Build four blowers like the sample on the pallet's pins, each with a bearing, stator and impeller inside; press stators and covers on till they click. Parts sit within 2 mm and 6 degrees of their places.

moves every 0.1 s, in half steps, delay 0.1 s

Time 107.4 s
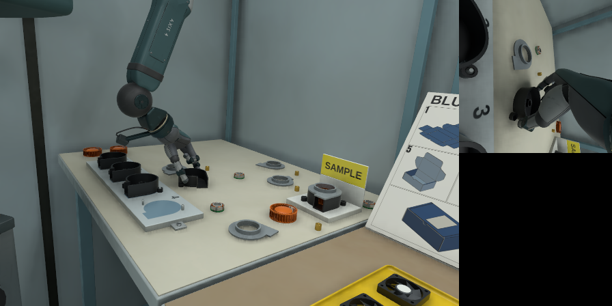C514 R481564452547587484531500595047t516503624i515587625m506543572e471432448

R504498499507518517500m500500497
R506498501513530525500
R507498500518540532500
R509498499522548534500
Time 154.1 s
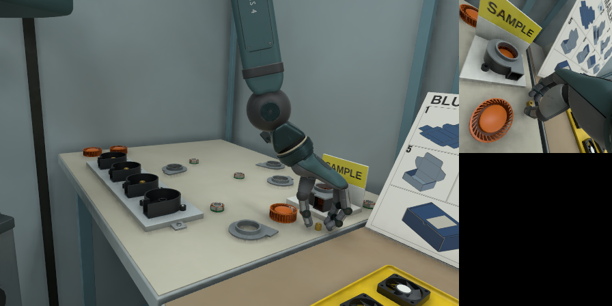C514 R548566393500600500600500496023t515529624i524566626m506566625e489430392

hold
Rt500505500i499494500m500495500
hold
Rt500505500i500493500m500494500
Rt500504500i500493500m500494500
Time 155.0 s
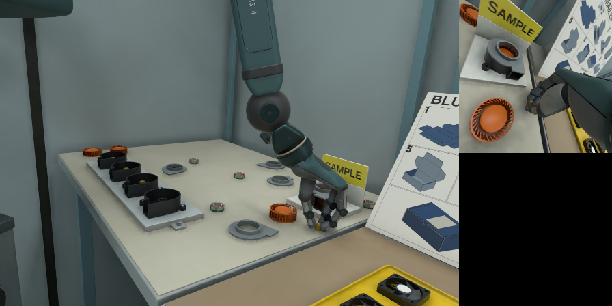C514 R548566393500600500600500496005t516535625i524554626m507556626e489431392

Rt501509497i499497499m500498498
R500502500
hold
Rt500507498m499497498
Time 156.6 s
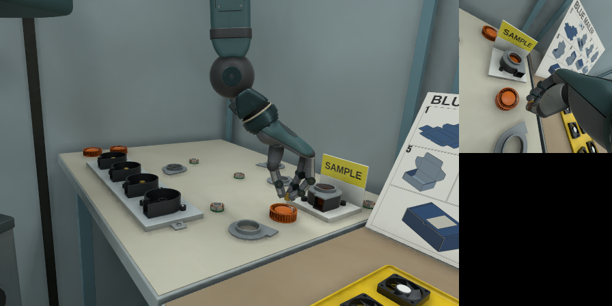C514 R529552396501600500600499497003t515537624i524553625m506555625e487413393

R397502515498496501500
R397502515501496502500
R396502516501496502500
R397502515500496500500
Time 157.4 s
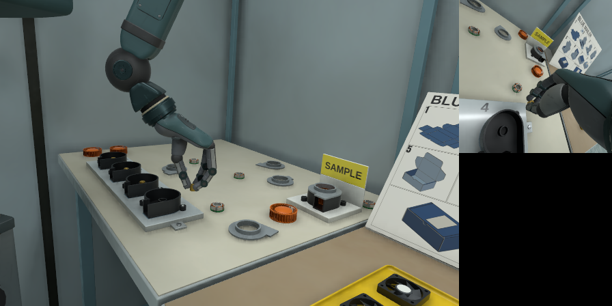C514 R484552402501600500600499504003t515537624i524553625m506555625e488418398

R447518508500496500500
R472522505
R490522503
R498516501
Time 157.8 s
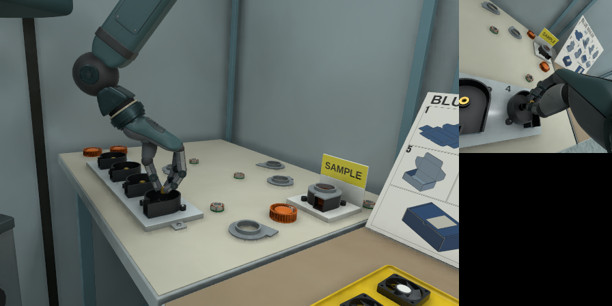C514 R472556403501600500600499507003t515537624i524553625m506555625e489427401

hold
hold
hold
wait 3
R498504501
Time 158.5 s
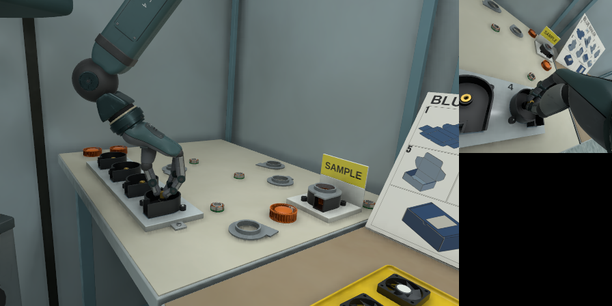C514 R472558403500600500600500507003t515537624i524553625m506555625e489430401

R500506503500498500500
R500508503
R498508501
R501504502
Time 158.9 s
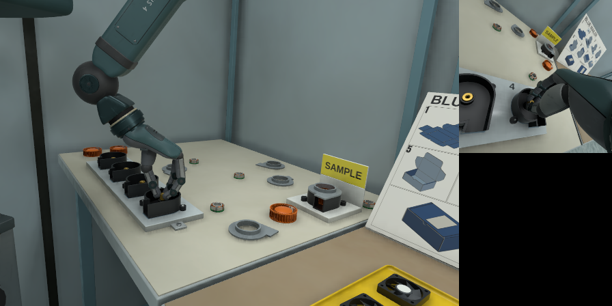C514 R472559404500600500600500507003t515537624i524553625m506555625e489431401

hold
R501500502
R498500501
R497500500
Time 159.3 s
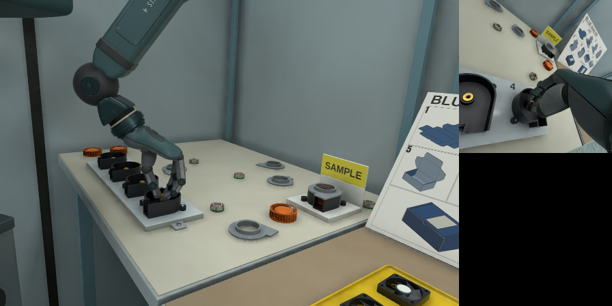C514 R472559404500600500600500507003t515537624i524553625m506555625e489431402

R497500500
R499500498
R499500498
R500500497
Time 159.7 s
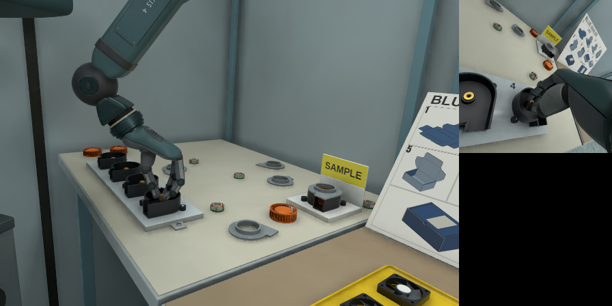C514 R472559404500600500600500507002t515537624i524553625m506555625e489432401

hold
R503500500
R503500500t501508498i498496499
R501500502
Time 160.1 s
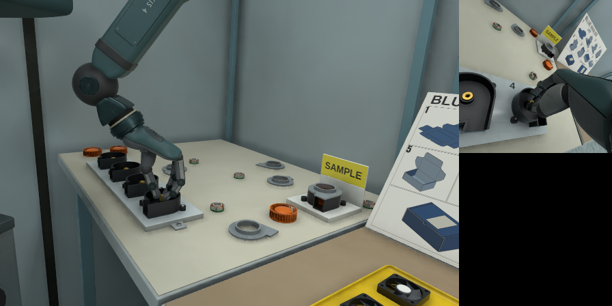C514 R472559404500600500600500507002t516537624i524553625m506555625e489431401

R501500502
hold
R497500500
hold
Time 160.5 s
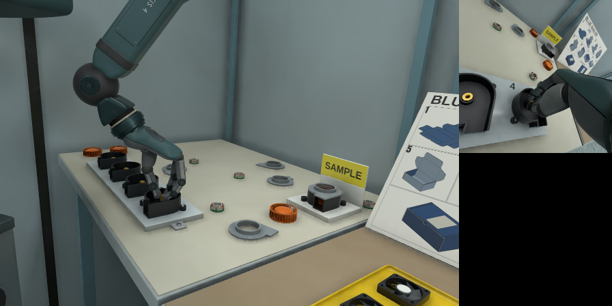C514 R472559404500600500600500507003t516537624i524553626m506555625e489431401

hold
hold
Rt500504498i500498499m500499499
Rt500499500i500499500m500499500
Rt500498500i500502500m500502500
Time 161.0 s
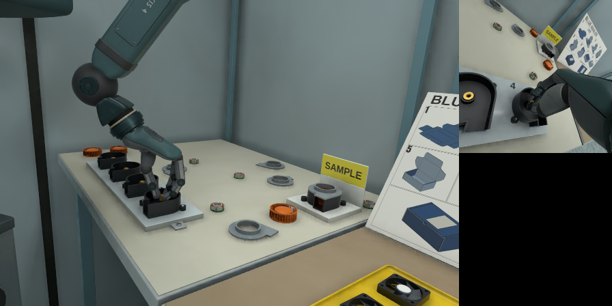C514 R472559404500600500600500507003t516537624i524554626m506556625e489432401

Rt500496500i500504500m500504500
Rt500496500i500505500m500505500
Ri499505500
Rt500499500i500504500
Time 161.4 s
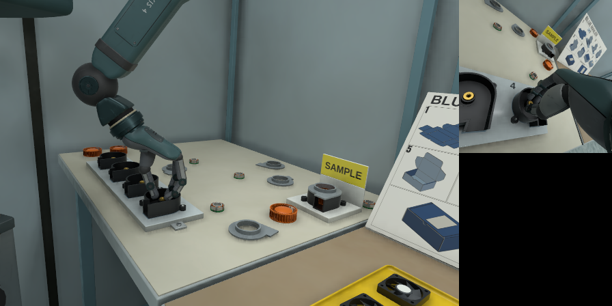C514 R472559404500600500600500507012t515532624i524558626m506560625e489432401

Rt500501500
hold
hold
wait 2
R503486500t500495500i500504499m501505500
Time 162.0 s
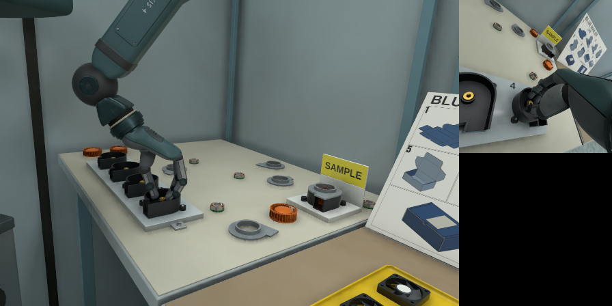C514 R472559404500600500600500507013t515533624i524561626m506561625e489432401

R508472501
R527464507500498500500
R555466515500496500500m500501500
R580480522500494500500
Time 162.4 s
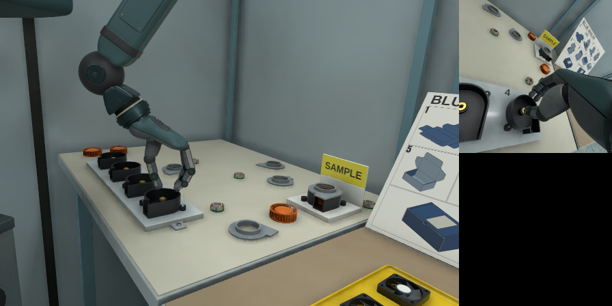C514 R476553405501600500600499508022t515528624i524565625m507565625e489425402

R592498525500494500500
R582516522
R566526517500498500500
R545526512500498500500
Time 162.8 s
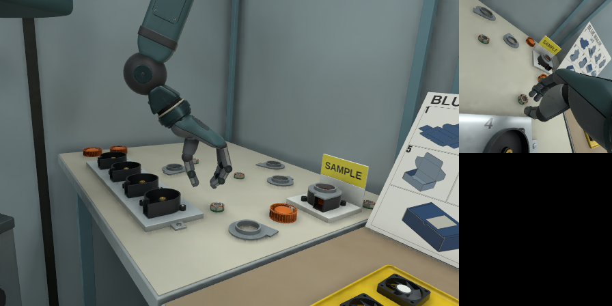C514 R494555410500600500599500512023t515528624i524565625m507565625e487416405

R525520507
hold
R501502502
hold
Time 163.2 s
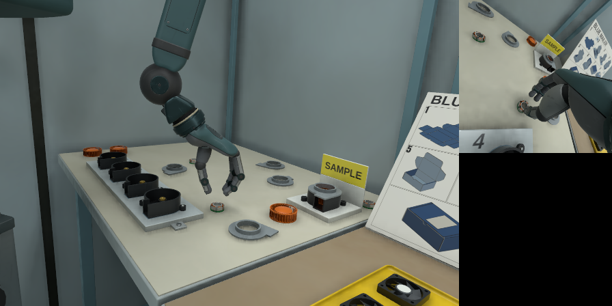C514 R499558411500600500599500512023t515528624i524565625m507565625e488419406

R500500500
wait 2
R500508500t500490500i500510500m500510500
R502518499
R503526500
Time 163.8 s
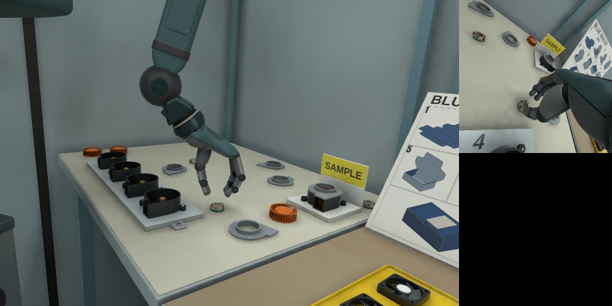C514 R499559411500600500599500512033t515523624i524570625m507571625e488420406

R503532500
R500528500
R500518500
hold
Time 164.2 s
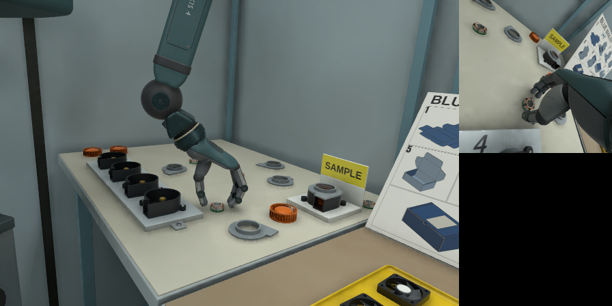C514 R499565411500600500599500512042t515518624i524575625m507575625e488426406

hold
hold
Rt500506500i500496500m500495500
hold
Rt500505500i500496500m500495500
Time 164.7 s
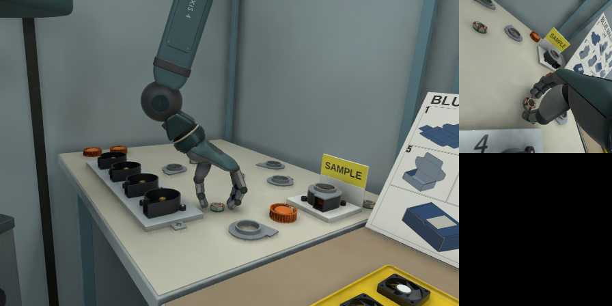C514 R499566411500600500599500512037t515521624i524573625m507573625e489427406

Rt500504500i500496500m500495500
Rt500504500i500496500m500495500
Rt500504500i500496500m500495500
Rt500504500i500496500m500495500
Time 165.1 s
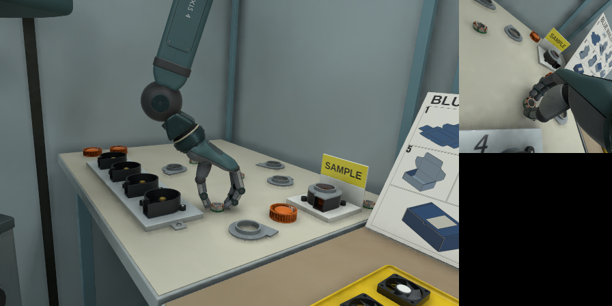C514 R499566411500600500599500512027t515526624i524568625m507567625e489427406

Rt500499500i500496501m500500499
Ri500496501
Rt500503499i500500499m500498499
Rt500509499i499499499m500495500
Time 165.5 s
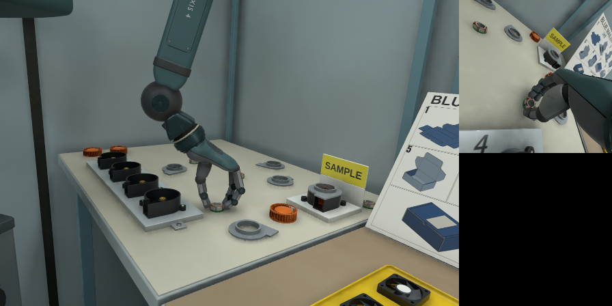C514 R499566411500600500599500512025t515525625i524564626m507566625e489427406

Rt500509498
Rm499495499
Rt500508498i500497499
hold
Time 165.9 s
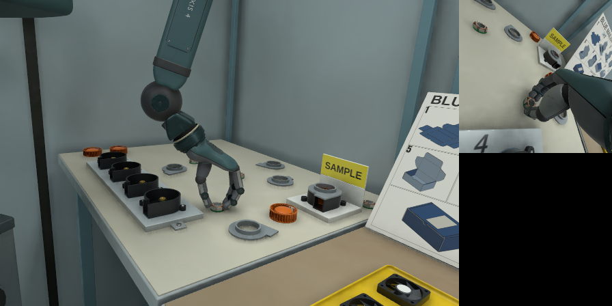C514 R499566411500600500599500512023t516528624i524565625m506565626e489427406

R500494500m500495498
R500480500
R493462497
R479444495
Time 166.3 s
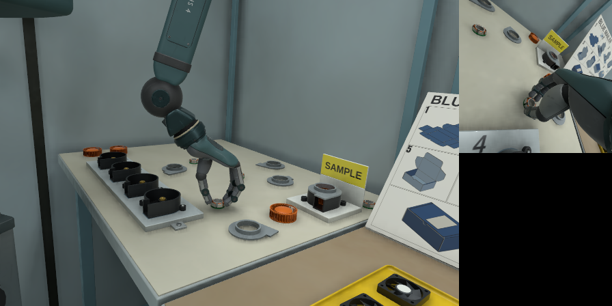C514 R499563411500600500599500512023t516528624i524565625m506565626e488425406

R457444489500502500500
R433460482500504500500m500494498
R416480476500504500500t500509498
R413494474500506500500t500510497i499497499m500493497
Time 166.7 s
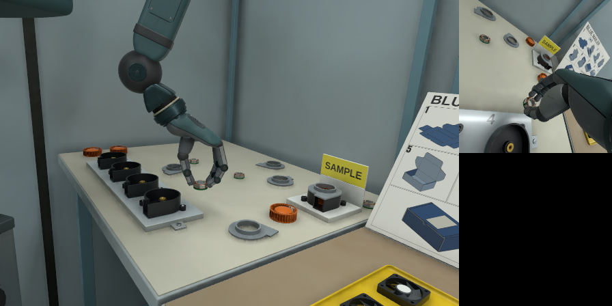C514 R488552408501600500599499511022t516528624i524565625m506565626e487416404

R420504478500506500500
R440514484500504500500
R463520490t500509498m500494498
R484524494t499507499i500499500m500495498
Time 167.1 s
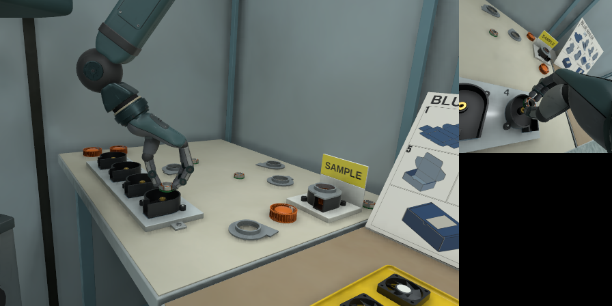C514 R473554404501600500600499507022t516528624i524564625m506565625e489424401

R496518498
R497508500
hold
R500500500
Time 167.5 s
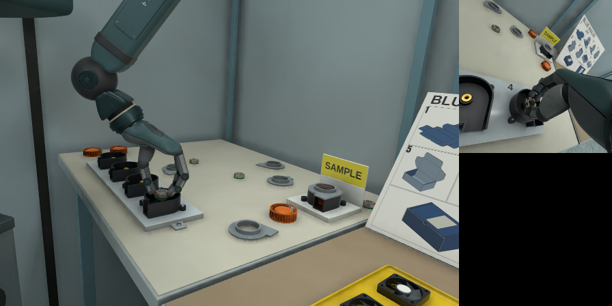C514 R472557403501600500600499507023t515527624i524565625m507565625e489429401

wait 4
R503504500
R504510502
R501512502
R500510500
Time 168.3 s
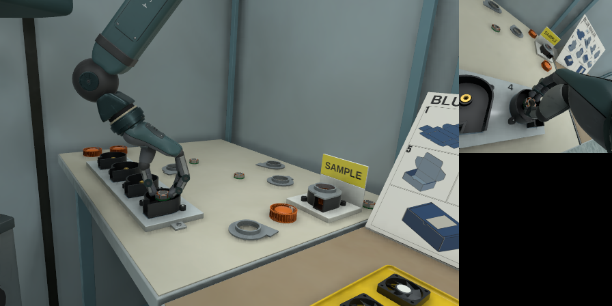C514 R472558404501600500600499507023t515527625i524565625m507565625e489430401

hold
Rt500508498i500498500m499494498
Rt500509498m499493498
Rt500510497i499497499
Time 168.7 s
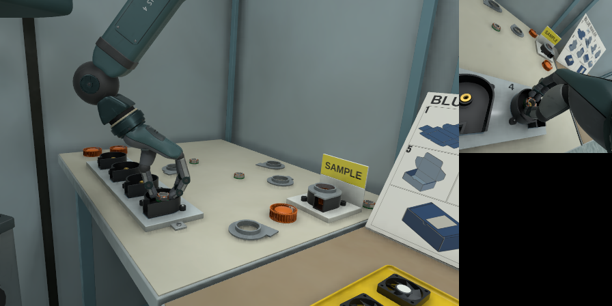C514 R472559404501600500600499507023t515528624i524565625m506565625e489431401

Rt500508498m500495498
R500504500t500502500i500499500m500498500
R502504499t500499500i500501500m500501500
Rt500497500i500504500m500504500
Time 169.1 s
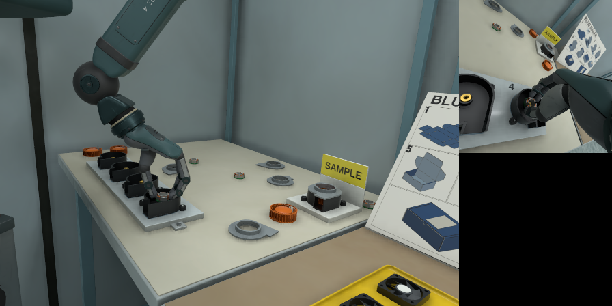C514 R472559404501600500600499507023t515527624i524564625m506565625e489431401

hold
R501498502
R503494500
R502492499m500503501
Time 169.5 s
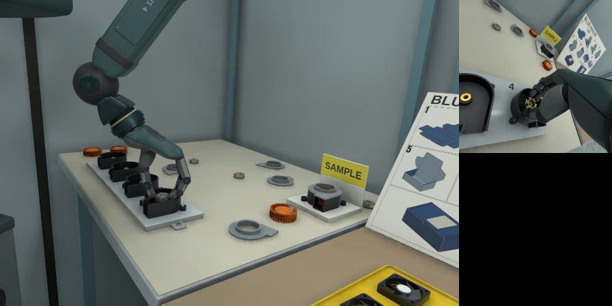C514 R472559404501600500600499507028t515524624i524568625m506566624e489431401

R500492500m500503501
R498494501m500501500
hold
hold
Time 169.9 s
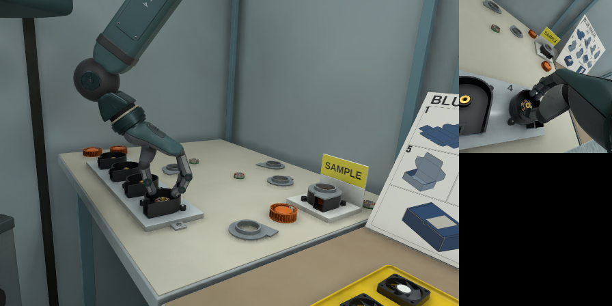C514 R473557404501600500600499507030t515524624i524568625m506570625e489429401

hold
Rt500505500i500496500m500496500
hold
Rt500505500i500496500m500496500
Rt500504500i500496500m500495500
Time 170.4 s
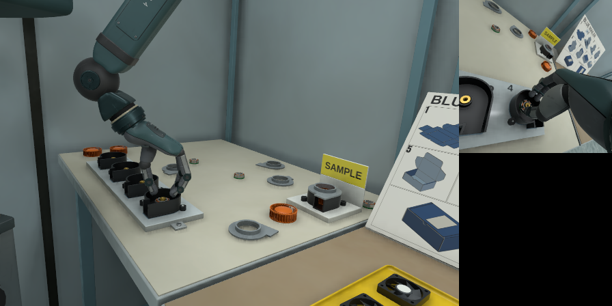C514 R472557404501600500600499507022t515528624i524565625m506566625e489429401

Rt500504500i500496500
Rt500503500i500499500m500499500
Rt501515495i499493498m500494497
Rt500505498i500498499m500497499
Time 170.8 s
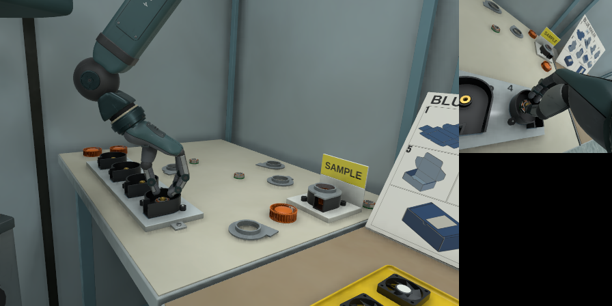C514 R472557404501600500600499507014t516533624i524561625m506562625e489429401

Rt501512496i499494498m500493498
Rt500497501i500502501m500501501
R500502500t500506498i499497499m500498499
R500506500t499490503i501504502m500504502
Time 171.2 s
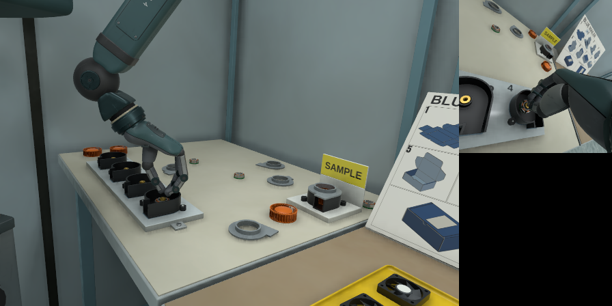C514 R472557404501600500600499507001t516542621i523558624m506557624e489429401

R500512500t499491503
R499516498
R499516498
R497514500
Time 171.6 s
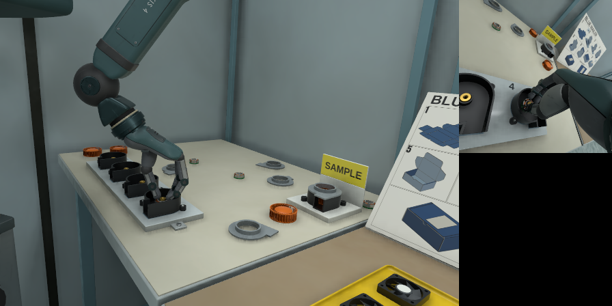C514 R472560404501600500600499507011t515534624i524560626m506559624e489431401

R500512500
R503512500m500503502
Rt500497501
Rm501504502
hold
